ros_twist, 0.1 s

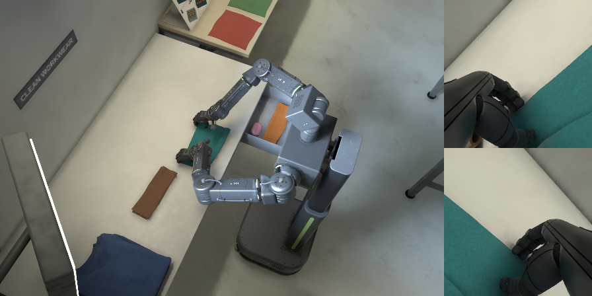R 582 -152 814, 0 0 -100, 100 6 0, 34, tips 13 16 104, 18 62 105, 4 63 105, -11 63 102, -23 65 92. L 570 60 814, 0 -1 -100, -100 -5 0, 34, tips 13 -17 104, 18 -62 106, 3 -63 105, -11 -63 102, -23 -65 92. Base. Camera 85 891 2641, 16 -46 -87, -92 -39 3

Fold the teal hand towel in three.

right_twist: {linear: {x: 0.000, y: 0.000, z: 0.000}, angular: {x: 0.00, y: 0.00, z: 0.00}}
right_gripper: {position: 0.033}
right_thumb: {thumb_x: 0.000, thumb_y: 0.011, thumb_z: 0.000}
right_index: {index_x: 0.000, index_y: -0.014, index_z: -0.004}
right_middle: {middle_x: 0.002, middle_y: -0.010, middle_z: -0.002}
right_ring: {ring_x: 0.000, ring_y: -0.015, ring_z: 0.000}
right_little: {little_x: 0.000, little_y: -0.016, little_z: 0.000}
left_twist: {linear: {x: 0.000, y: 0.000, z: 0.000}, angular: {x: 0.00, y: 0.00, z: 0.00}}
left_gripper: {position: 0.033}
left_thumb: {thumb_x: 0.000, thumb_y: -0.015, thumb_z: 0.000}
left_index: {index_x: 0.000, index_y: 0.020, index_z: -0.005}
left_middle: {middle_x: 0.000, middle_y: 0.015, middle_z: 0.000}
left_ring: {ring_x: 0.000, ring_y: 0.000, ring_z: 0.000}
left_little: {little_x: 0.000, little_y: 0.015, little_z: 0.008}
cmd_vel: {linear: {x: 0.000, y: 0.000}, angular: {z: 0.00}}
